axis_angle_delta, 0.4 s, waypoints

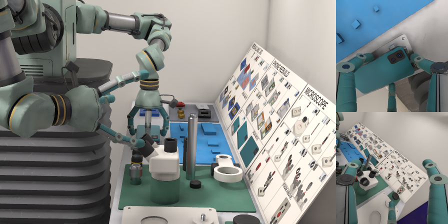R 284 -423 1028, 82 57 -7, 57 -82 3, 142, tips 0 -82 147, 71 41 147, -71 41 147. L 325 147 794, -1 1 -100, -1 -100 -1, 94, tips 0 54 147, 48 -27 147, -48 -28 147. Base. Camera 322 -1565 1313, 4 97 -25, 100 -3 3

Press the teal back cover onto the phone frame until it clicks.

right position: 0.0 0.0 0.0; rotation: -0.71 -0.70 -0.01 0.1
left position: 0.0 0.0 0.9; rotation: 0.17 0.36 0.92 0.6; gripper: 9.6; thumb: 0.0 0.0 0.0; index: 0.1 -0.1 0.0; middle: 0.0 0.0 0.0
base: 0.0 0.0 0.0
